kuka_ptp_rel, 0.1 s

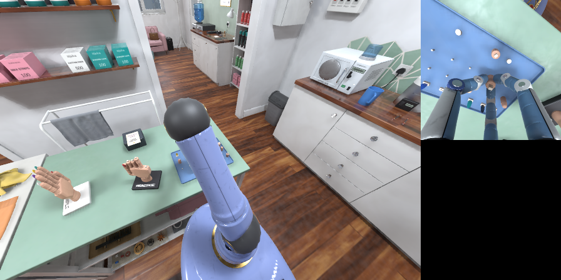R joints -23 30 -30 115 23 40 -111, 473 -14 68, 1 0 -100, 1 100 0, 13, tips 0 -14 146, 12 7 147, -13 8 146. Torso joints 526. Base. Camera 13 117 731, 62 -30 -72, -43 -90 0

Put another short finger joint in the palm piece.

PTP_REL {A1 -1.01, A2 -0.47, A3 -0.26, A4 -0.14, A5 -0.44, A6 0.54, A7 1.15}
GRIP(0.2)
